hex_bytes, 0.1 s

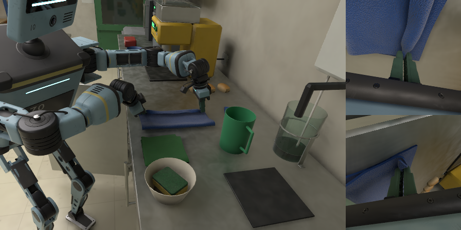R -94 529 891, 31 74 59, -43 -44 79, 4. L 182 536 956, 22 98 4, -21 1 98, 4. Camera 568, 4 52 85, 100 -8 0

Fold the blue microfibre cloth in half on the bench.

7F481A7FA7CD807825C2A80080480F800800800C27
